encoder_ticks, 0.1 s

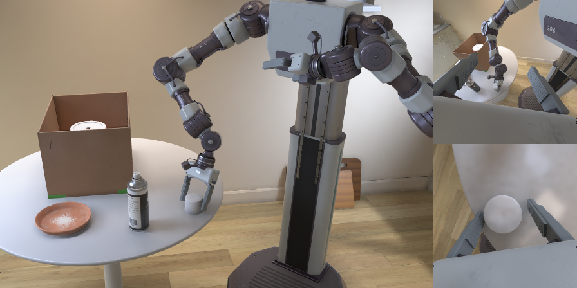R joints 47 45 -106 104 -19 -56 -60, 412 -222 28, 42 -3 -91, -7 -100 0, 86. L joints 57 45 -30 126 -66 40 -132, 345 41 534, -34 -88 -33, -79 46 -40, 104. Torso joints 855. Camera 1520 605 905, -75 -50 -42, -56 83 3
2579,2560,847,3229,1834,1411,1367,86,2701,2561,1702,3482,1296,2501,548,104,855

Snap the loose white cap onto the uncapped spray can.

2576,2551,846,3211,1840,1421,1362,86,2701,2561,1703,3483,1296,2502,548,104,855
